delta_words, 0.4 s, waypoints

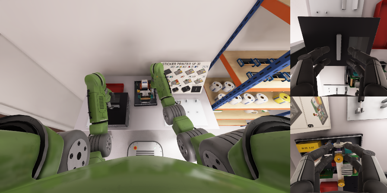R 78 711 469, 0 100 0, -1 0 -100, 29, tips 18 -22 147, 18 23 146, -18 22 147, -18 -23 147. L -253 640 313, 0 100 0, 0 0 100, 46, tips 18 31 147, 18 -31 146, -18 -31 147, -18 31 146. Base. Head 0 60. Camera 821, 0 87 50, 100 0 0

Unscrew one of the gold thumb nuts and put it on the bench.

R left 2 near 9 cw 27 open 1t500500500i500500500m500500500r500499500 L right 0 tipaway 0 open 1t500500500i500499500m500499500r500500500 B500500500
